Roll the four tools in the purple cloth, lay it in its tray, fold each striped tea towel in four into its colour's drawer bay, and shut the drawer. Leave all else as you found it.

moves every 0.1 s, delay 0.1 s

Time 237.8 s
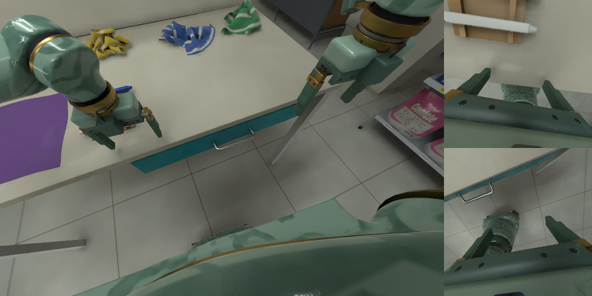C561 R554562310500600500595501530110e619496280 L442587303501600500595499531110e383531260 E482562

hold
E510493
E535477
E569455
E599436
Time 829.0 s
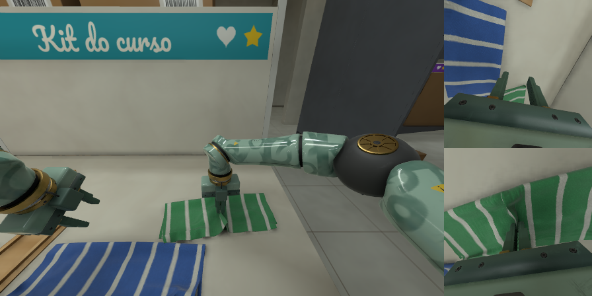C525 R498600340499600500599501511005e555528298 L420575315500588547500453588040e365532242 E500526

R500481499
R500481500
R500480499499501500500
R500478499
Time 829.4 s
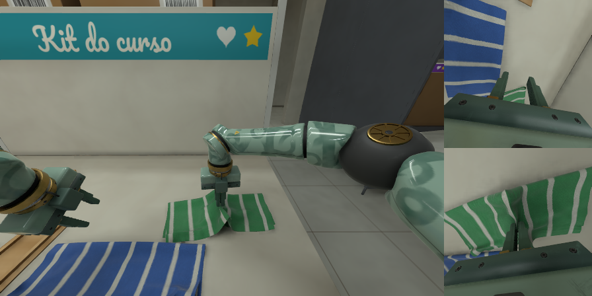C525 R498593340499600500599500511005e555525297 L420575315500588547500453588040e365532242 E500526

R501476499500501500500
R501474499500502500500
R501473499500503499500
R501473499
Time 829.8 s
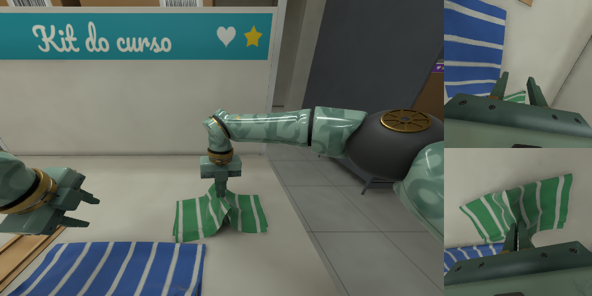C525 R499583340499600500600501509005e555520295 L420575315500588547500453588040e365532242 E500526

R501474499500502500500
R501474500500503500500
R502475500500504500500
R502477499500504500500
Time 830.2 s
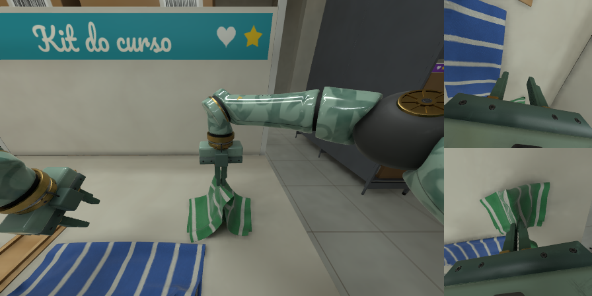C525 R499572340500600500600500505005e554514293 L420575315500588547500453588040e365532242 E500526

R502479499500504500500
R501480499500505500500
R501481498500507500500
R502482498500508500500
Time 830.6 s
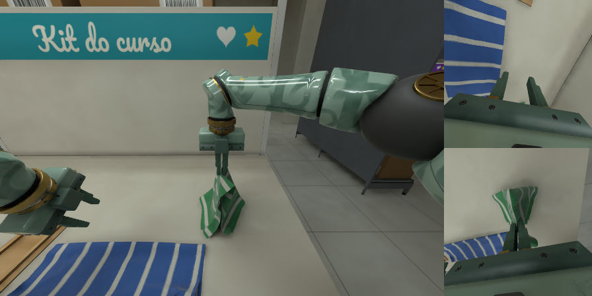C525 R500562339500600500600500497005e553509290 L420575315500588547500453588040e365532242 E500526

R503482498501510500500
R503484497501513500500
R504485497502514500500
R505486498501514500500
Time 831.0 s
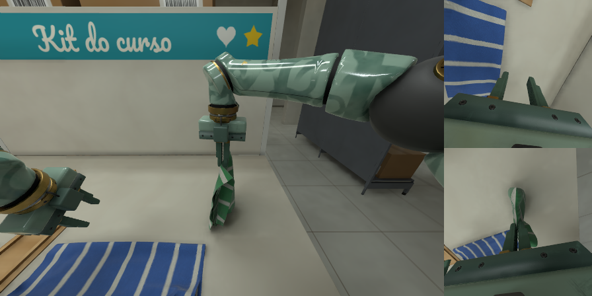C525 R500556339500600501599501483005e553506289 L420575315500588547500453588040e365532242 E500526

R505488498501514500500
R505491498501515500500
R505494498501515500500
R505495498501514501500
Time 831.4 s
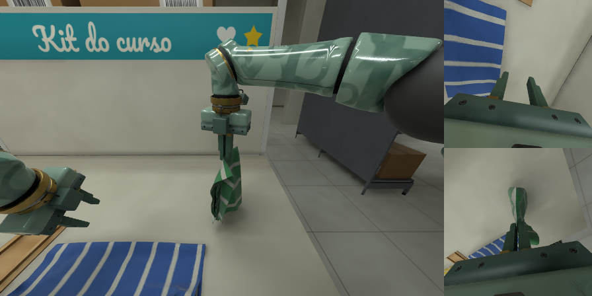C525 R502551338500600503593501463005e554504287 L420575315500588547500453588040e365532242 E500526

R506496498501515501500
R506496498501516501500
R506496498501517501500
R506497497500517501500
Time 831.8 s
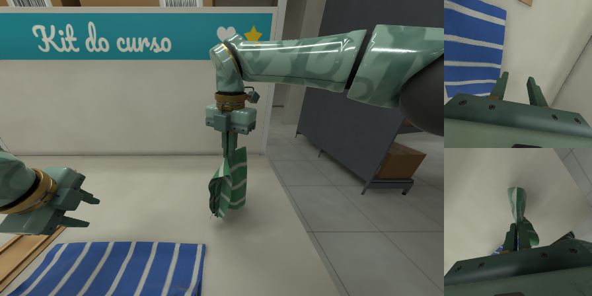C525 R505549337499600504582503443005e557502286 L420575315500588547500453588040e365532242 E500526

R507498497500518500500
R508498497501519500500
R508497497501519501500
R507497497501518501500
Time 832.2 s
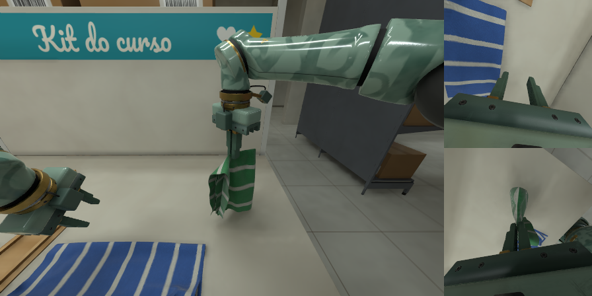C525 R507549336500600505564504423005e561501286 L420575315500588547500453588040e365532242 E500526

R507498497500518501495
R507498497500518501500
R507498497500517501500
R507497498501517501500
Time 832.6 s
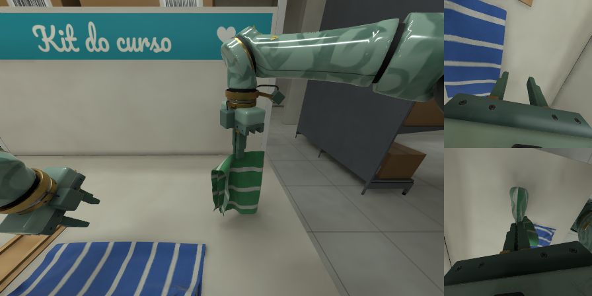C525 R510548335500600506541505409003e564500285 L420575315500588547500453588040e365532242 E500526

R507498498501516501500
R506498498500515501500
R506498498500513501500
R505499498500512501500
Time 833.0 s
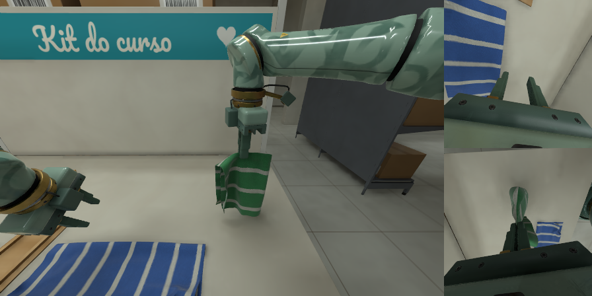C525 R513547335500600507518507402003e567499284 L420575315500588547500453588040e365532242 E500526

R504499498501510501500
R503498499500508500500
R502498499500505500500
R501499499500503500500
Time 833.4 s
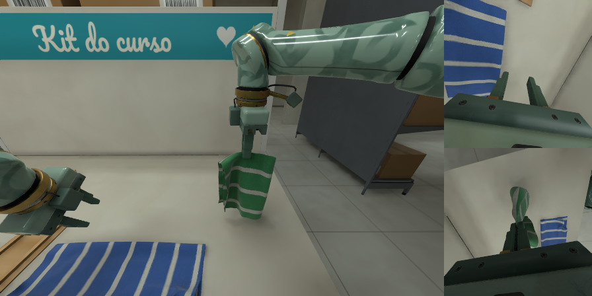C525 R515547334500600507502507400003e569499283 L420575315500588547500453588040e365532242 E500526

hold
R501499499500501500500
hold
hold
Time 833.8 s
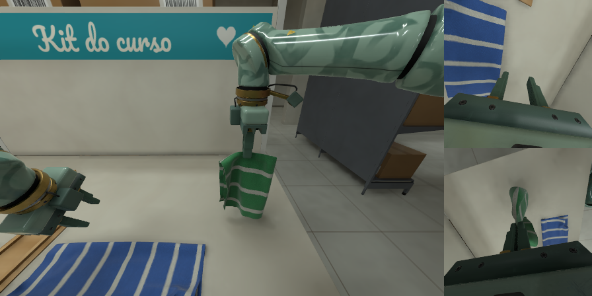C525 R515547334500600507500507400003e569499283 L420575315500588547500453588040e365532242 E500526

hold
hold
R499500499
hold
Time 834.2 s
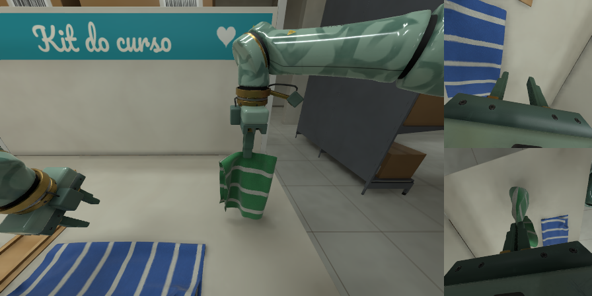C525 R515547334500600507500507400003e569499283 L420575315500588547500453588040e365532242 E500526

hold
hold
hold
hold
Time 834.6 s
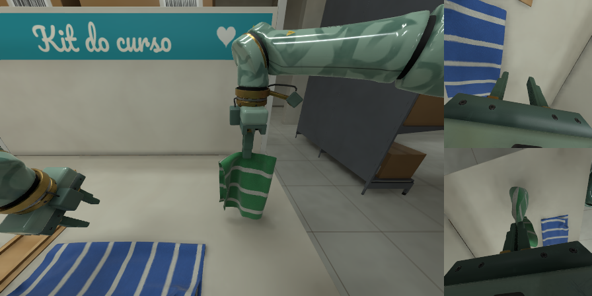C525 R515547334500600507500507400003e569499283 L420575315500588547500453588040e365532242 E500526

hold
hold
hold
hold
hold
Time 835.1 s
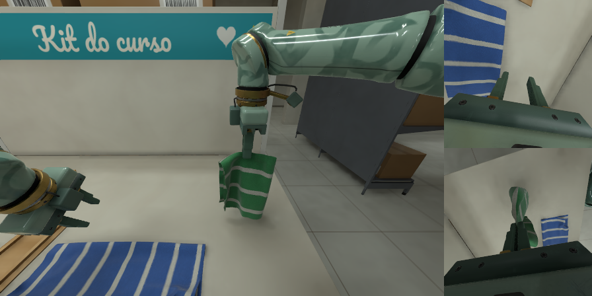C525 R515547334500600507500507400003e569499283 L420575315500588547500453588040e365532242 E500526

hold
hold
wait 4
B498501500
B493503500
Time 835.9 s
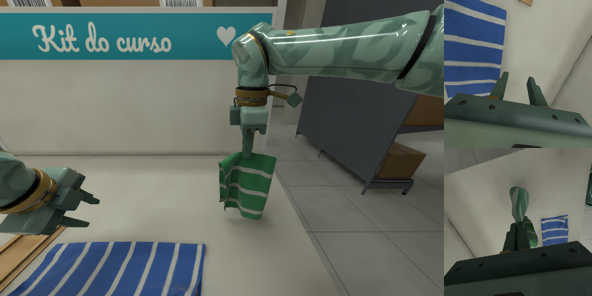C525 R515547334500600507500507400003e569499283 L420575315500588547500453588040e365532242 E500526

B485506500
B477510500
B469514499
B462517499
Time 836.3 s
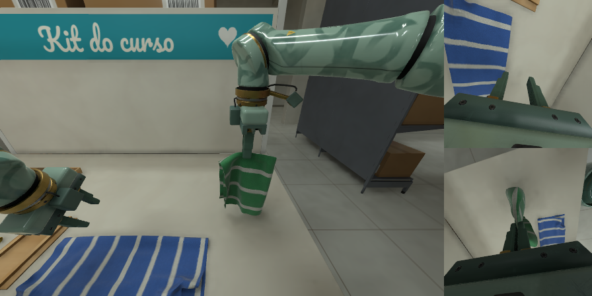C525 R515547334500600507500507400003e568499281 L420575315500588547500453588040e364532240 E500526

B456519499
B451521500
B446523500
B443525499
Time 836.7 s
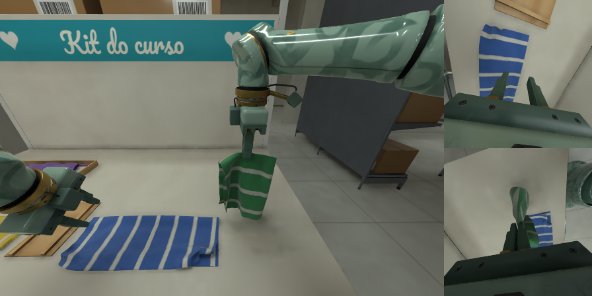C525 R515547334500600507500507400003e569499283 L420575315500588547500453588040e364532242 E500526

B441526499
B439527499
B439527499
B440526499
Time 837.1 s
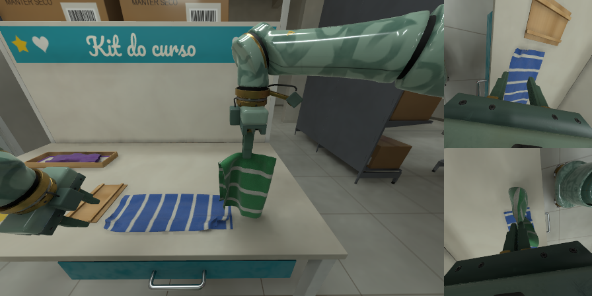C525 R515547334500600507500507400003e569499283 L420575315500588547500453588040e365532242 E500526

B442525499
B445524499
B450522500
B455519500
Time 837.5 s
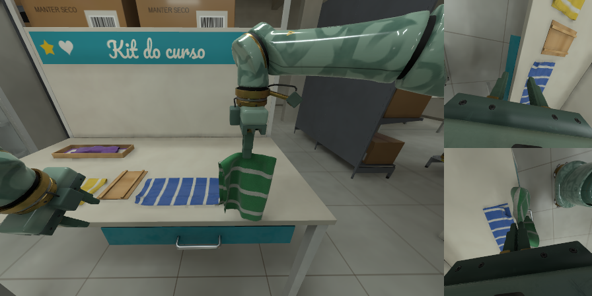C525 R515547334500600507500507400003e569499284 L420575315500588548500452588040e365532242 E500526

B461516499
B468514499
B476511500
B484507500
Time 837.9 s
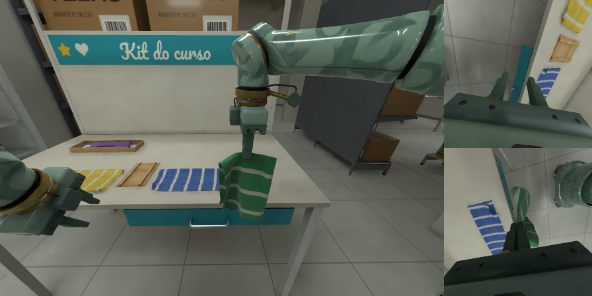C525 R515547334500600507500507400003e569499283 L420575315500588548500452588040e364532242 E500526

B492503500
hold
hold
hold
